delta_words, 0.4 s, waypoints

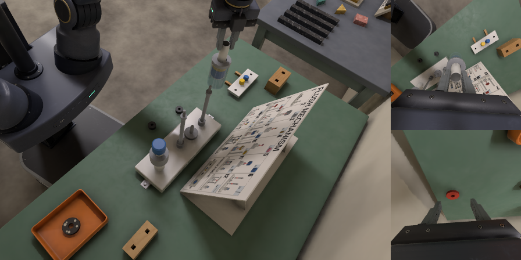R -225 689 -93, 45 83 -33, 59 0 81, 68. L 136 478 563, 0 100 0, 98 0 21, 25. Base. Camera 758, 9 86 51, 99 -11 0

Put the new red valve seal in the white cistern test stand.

R right 8 down 19 near 18 cw 1 L right 0 tipaway 0 close 9 B500501500
